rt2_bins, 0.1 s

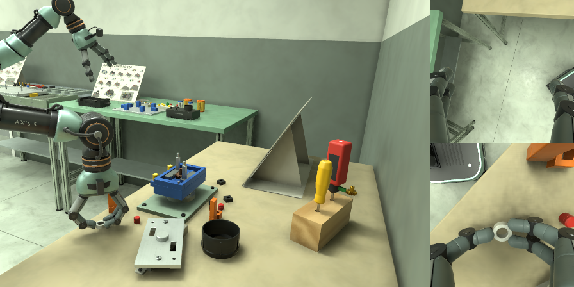R 349 -280 14, 0 0 -100, 100 -3 0, 16, tips 0 -19 129, 12 15 130, -12 14 130. L 462 260 340, 47 0 -88, -62 -71 -33, 126, tips 0 75 145, 12 -74 147, -12 -74 147. Base. Camera 253 -966 418, 48 83 -28, 87 -49 5

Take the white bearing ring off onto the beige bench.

0 128 128 123 128 128 128 252 128 128 128 128 128 128 128 128 128 128 128 128 128 128 128 0 128 128 128 128 128 128 128 128 128 128 128 128
